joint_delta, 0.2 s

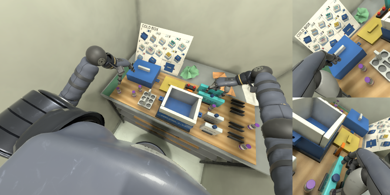R joints 62 19 -46 33 85 -89 -84, 621 -194 122, -14 0 -99, -1 100 0, 45, tips 15 6 124, 15 90 126, 6 43 75, -10 40 66, -21 39 59. L joints -2 42 11 134 45 -90 13, 421 318 225, 0 0 -100, -98 17 0, 96, tips 15 12 123, 21 -106 124, 4 -106 125, -13 -107 122, -28 -104 102. Torso joints 810. Base. Camera 110 30 685, 44 23 -87, 45 -89 0

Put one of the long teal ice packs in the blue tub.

R499498500492499503493489t500507500i500488500m500500500r500500500l500500499 B500500500
